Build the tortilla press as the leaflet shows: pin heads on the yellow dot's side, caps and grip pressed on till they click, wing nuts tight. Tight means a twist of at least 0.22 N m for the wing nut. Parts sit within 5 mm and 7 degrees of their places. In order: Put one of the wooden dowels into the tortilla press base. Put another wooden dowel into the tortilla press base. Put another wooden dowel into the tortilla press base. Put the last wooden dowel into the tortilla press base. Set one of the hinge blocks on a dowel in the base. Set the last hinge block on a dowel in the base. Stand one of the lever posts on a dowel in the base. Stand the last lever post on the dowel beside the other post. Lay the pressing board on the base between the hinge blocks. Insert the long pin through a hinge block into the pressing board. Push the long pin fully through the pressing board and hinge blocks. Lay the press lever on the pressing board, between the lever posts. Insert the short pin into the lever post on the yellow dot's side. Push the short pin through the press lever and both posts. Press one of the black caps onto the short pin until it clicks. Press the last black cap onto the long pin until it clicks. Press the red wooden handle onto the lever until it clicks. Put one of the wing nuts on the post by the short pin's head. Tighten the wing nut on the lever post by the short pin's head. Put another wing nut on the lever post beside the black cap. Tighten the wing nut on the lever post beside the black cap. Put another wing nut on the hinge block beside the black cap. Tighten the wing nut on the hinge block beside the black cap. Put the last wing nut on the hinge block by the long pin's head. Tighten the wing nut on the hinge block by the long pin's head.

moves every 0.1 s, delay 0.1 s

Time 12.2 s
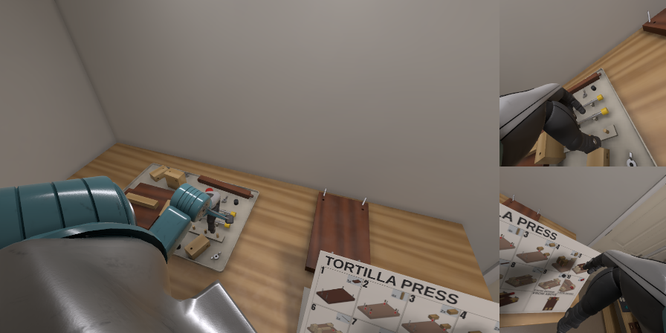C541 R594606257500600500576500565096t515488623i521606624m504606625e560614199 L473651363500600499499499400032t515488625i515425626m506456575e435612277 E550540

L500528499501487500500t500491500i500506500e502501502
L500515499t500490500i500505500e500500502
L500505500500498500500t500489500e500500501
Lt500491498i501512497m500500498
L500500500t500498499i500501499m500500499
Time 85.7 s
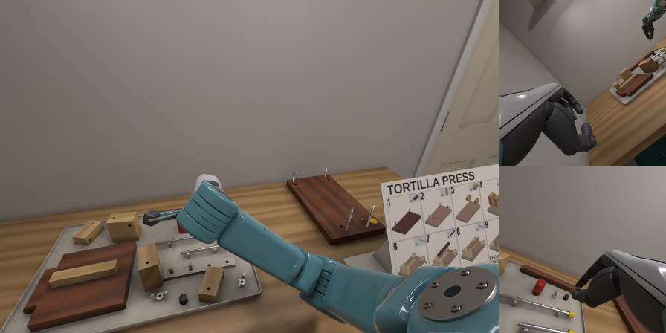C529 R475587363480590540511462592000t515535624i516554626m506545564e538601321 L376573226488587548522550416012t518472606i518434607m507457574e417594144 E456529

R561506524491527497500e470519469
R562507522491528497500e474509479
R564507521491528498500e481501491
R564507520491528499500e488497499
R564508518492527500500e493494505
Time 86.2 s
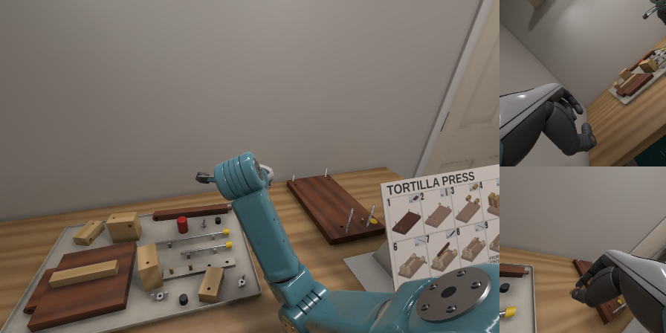C529 R508590375500596529553475581000t515535624i516554626m506545564e527607311 L376573226488587548522550416012t518472606i518434607m507457574e417594144 E456529

R565510516492527501500e499493510
R565512514492527502500e503492513
R565513513493528503500e500490513
R565516510494528503500e495488513
R563521506494527504500e493487513
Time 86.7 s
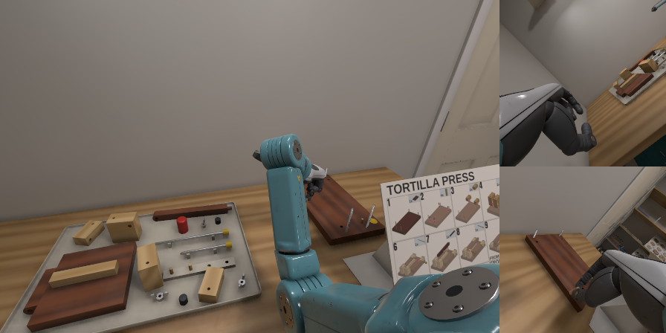C529 R542595382506599512586489549000t515535624i516554626m506545564e526603315 L376573226488587548522550416012t518472606i518434607m507457574e417594144 E456529

R554526503494524504500e496489511
R542529501495520504500e498491508
R526529501497514502500e495496503
R511526501499509501500e495500498
R502516501
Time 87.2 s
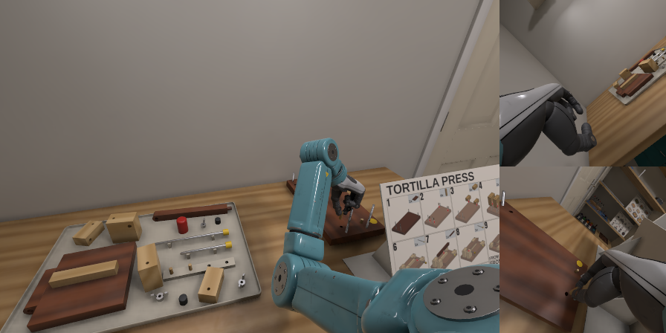C529 R567609383501600500599499512000t515535624i516554626m506545564e523598320 L375573226488587548522550416012t518472606i518434607m507457574e417594144 E456529

hold
R500501500
hold
R499501500500500500500
R500501500
R501501499
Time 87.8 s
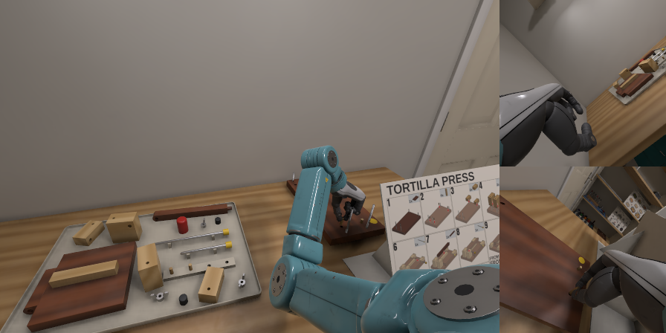C529 R568613383501600500600499509000t515535624i516554626m506545564e523599319 L376573226488587548522550416012t518472606i518434607m507457574e417594144 E456529

R502501499
R501502499
R500503500
R500503500
R500503500
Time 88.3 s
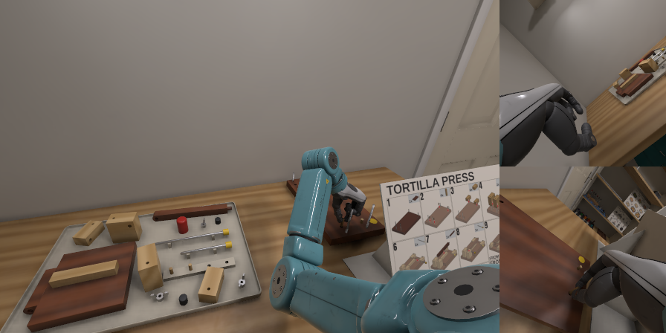C529 R568614383501600500600499509000t515535624i516554626m506545564e523600319 L376573226488587548522550416012t518472606i518434607m507457574e417594144 E456529

R500503500
hold
R500501500
hold
hold
hold
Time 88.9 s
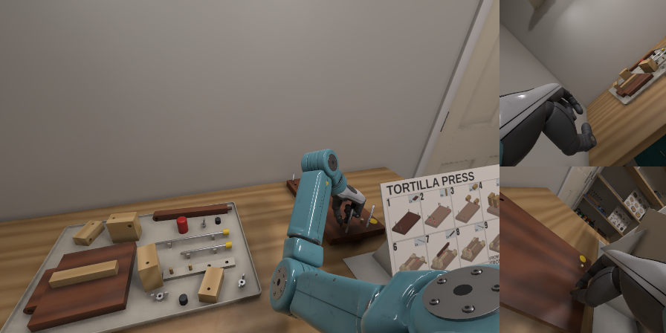C529 R568615383501600500600499509000t515535624i516554626m506545564e523600319 L376573226488587548522550416012t518472606i518434607m507457574e417594144 E456529

R500502500
R500504500
R500505500
R500504500
R500503500
hold
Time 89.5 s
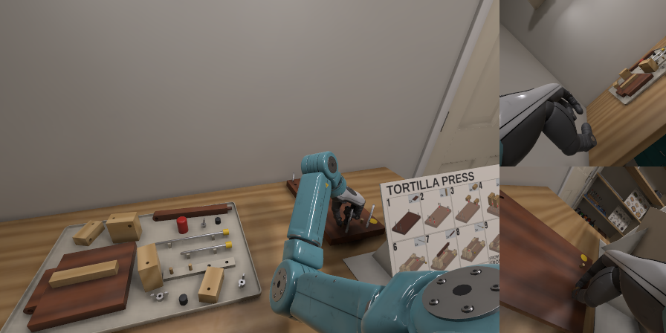C529 R568617383501600500600499509000t515535624i516554626m506545564e523601318 L376573226488587548522550416012t518472606i518434607m507457574e417594144 E456529

hold
hold
Rt501504499i500497499
Rt499500500i500499500
Rt500499500i500501500
Rt500498500i500501500
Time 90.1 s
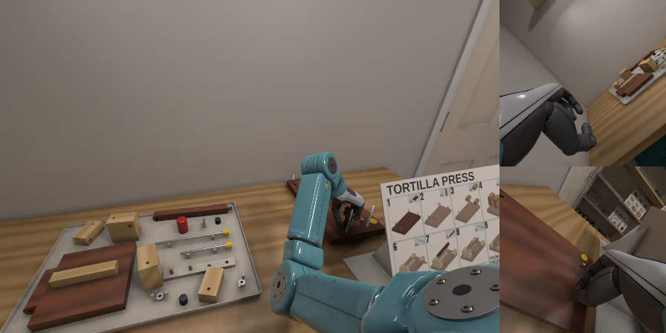C529 R568617383501600500600499509000t515535624i516555626m506545564e523601318 L376573226488587548522550416012t518472606i518434607m507457574e417594144 E456529

Rt501498500i500502500
Rt500497500i499503500
Rt500496500i499507500m500500502
Rt500498500m500497504
Rt500501500m500498505
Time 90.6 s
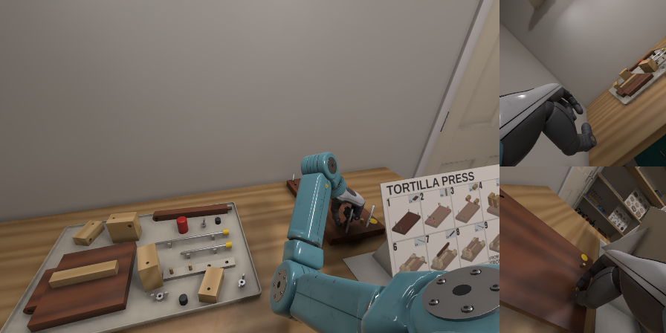C529 R568617383501600500600499509006t515531625i516558626m506545565e523601318 L376573226488587548522550416012t518472606i518434607m507457574e417594144 E456529

Rt500501500m500500503
R500493500m500500502
R500482500m500500502
R497471499501495500500t500499500i500501500m500500502
R493466498501486500500m500500502
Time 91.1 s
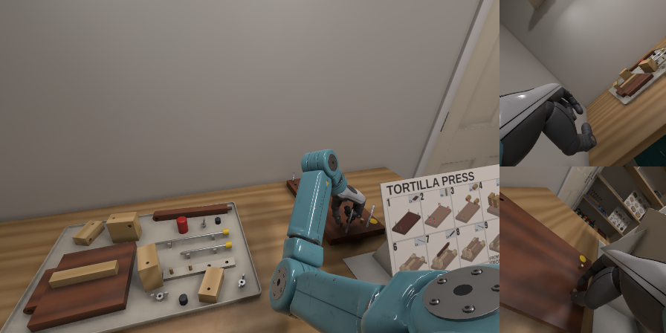C529 R568614383501600500600499509007t515531625i515563626m506543570e523600319 L376573226488587548522550416012t518472606i518434607m507457574e417594144 E456529

R481466494502476501500m500500502
R465468489503468502500m500500502
R450475484503463502500
R441484481503460502500m500501502
R437494480503459503500e482512473
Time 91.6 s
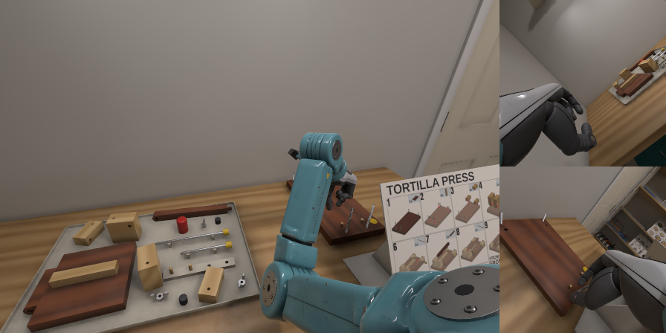C529 R554597379498600505586500551008t515530625i515564626m506543573e517600316 L376573226488587548522550416012t518472606i518434607m507457574e417594144 E456529

R436500480502458504500e491514474
R435504481502458504500e502515477
R435506481501459505500e509515481
R435509481500459505500e509513484
R435511481499458505500e508510487
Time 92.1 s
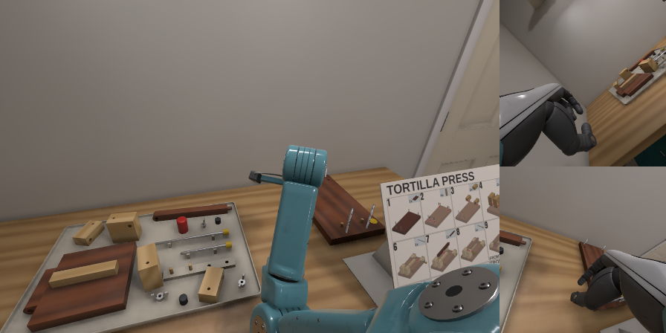C529 R521596369489599505528499596009t515530624i515564626m506544575e514607303 L376573226488587548522550416012t518472606i518434607m507457574e417594144 E456529

R435512481499458505500e515510493
R436513481498459506500e523509501
R436515482497459505500e527505509
R436517482497459505500e527500516
R441519483496461505500e525496520
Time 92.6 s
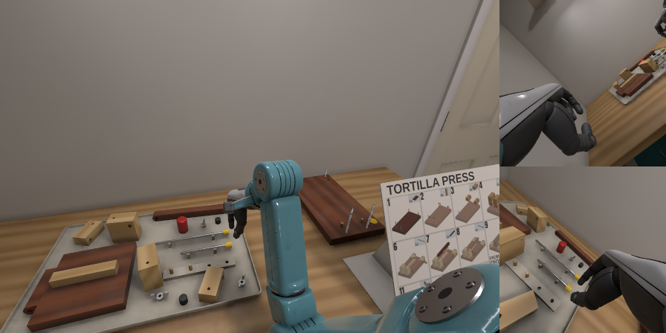C529 R487602358483598492455500589009t515530624i515564626m506544575e523611301 L376573226488587548522550416012t518472606i518434607m507457574e417594144 E456529

R450520486496466504500e522493523
R464521490496474503500e516493517
R480523495497484503500e510498506
R492519498498492502500
hold
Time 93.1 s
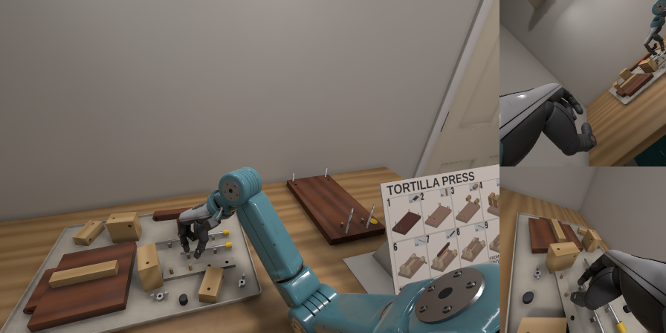C529 R465612351487597479415500553009t515530624i515564626m506544575e532609310 L376573226488587548522550416012t518472606i518434607m507457574e417594144 E456529

hold
hold
hold
hold
R499507499
R498513498
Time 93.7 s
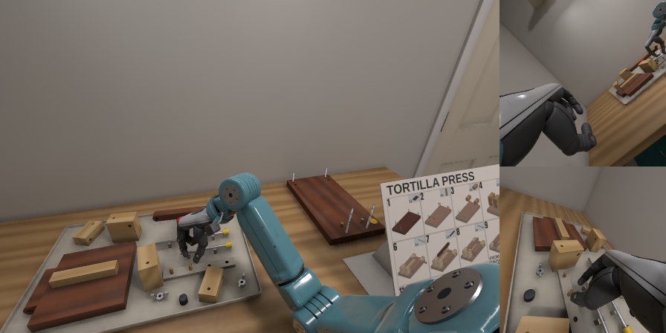C529 R464614351487597478414500551009t515530624i515564626m506544575e533609309 L376573226488587548522550416012t518472606i518434607m507457574e417594144 E456529

R498514497
R498511497
R498508498
R499505499t500503500i500495500
Rt500505500i500493500
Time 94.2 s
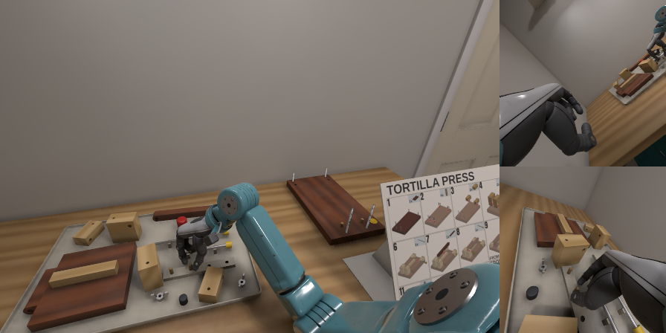C529 R463620350487597477414500551009t515530624i515564626m506544575e534611307 L376573226488587548522550416012t518472606i518434607m507457574e417594144 E456529

Rt500505500i501493500
Rt500505500i501493500
Rt500505500i501493499
Rt500502500i500495499
Rt501505498i501494498m500500499
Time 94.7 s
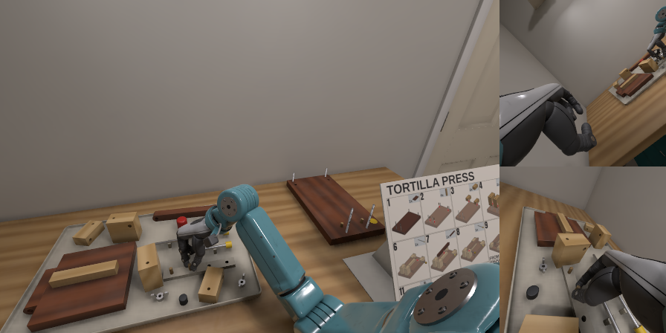C529 R463621350487597478414500552000t515536625i516555627m506544575e534611306 L376573226488587548522550416012t518472606i518434607m507457574e417594144 E456529

Rt501508497i501492497m500500497
hold
Rt501508498i501492498m500500497
Ri501493498m500500497
Rm500500497
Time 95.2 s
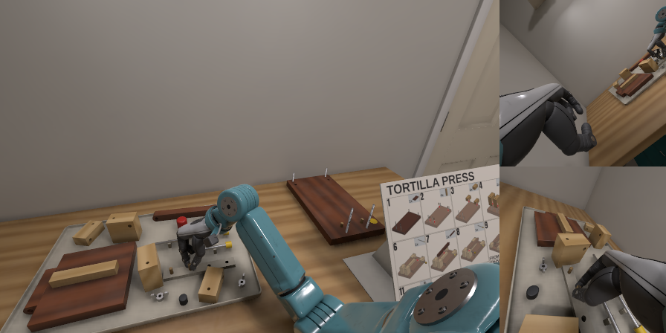C529 R463621350487597478414500552000t515538624i516553626m507544571e534611306 L376573226488587548522550416012t518472606i518434607m507457574e417594144 E456529

hold
Rm500500497
hold
R500498500m500500497
R500494500
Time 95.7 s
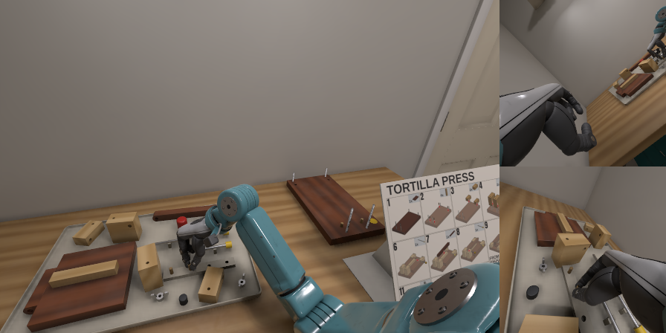C529 R463621350487597478414500552000t515538624i516552626m507544567e534611306 L376573226488587548522550416012t518472606i518434607m507457574e417594144 E456529

R500491500
R500489500
R500486500
R500485500
R500490500
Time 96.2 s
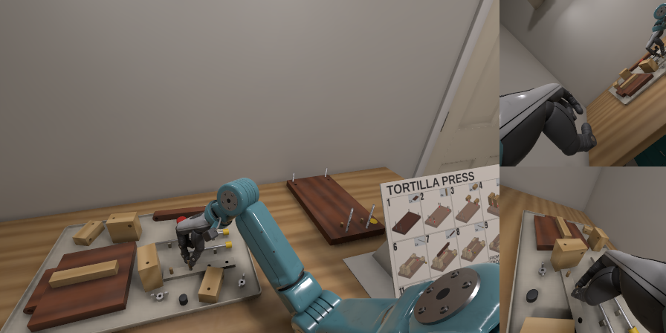C529 R463616350487597478414500552000t515538624i516552626m507544565e533610308 L376573226488587548522550416012t518472606i518434607m507457574e417594144 E456529

hold
hold
hold
R504490505
R510480512
